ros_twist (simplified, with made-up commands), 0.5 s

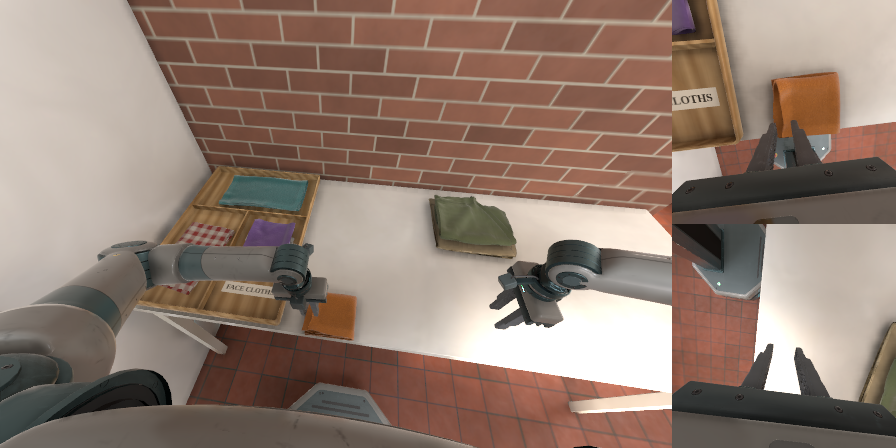R 409 -380 940, 0 0 -100, 100 0 0, 39. L 377 121 875, 0 -7 -100, 5 -100 7, 26. Base. Head 8 50. Camera 131 9 1578, 63 9 -77, 14 -99 0

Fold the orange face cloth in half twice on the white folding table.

right_twist: {linear: {x: 0.000, y: 0.000, z: 0.000}, angular: {x: 0.00, y: 0.00, z: 0.00}}
right_gripper: {position: 0.039}
left_twist: {linear: {x: -0.026, y: -0.005, z: -0.065}, angular: {x: -0.03, y: 0.00, z: -0.06}}
left_gripper: {position: 0.029}
cmd_vel: {linear: {x: 0.000, y: 0.000}, angular: {z: 0.000}}
head: {pan: 0.00, tilt: 0.00}
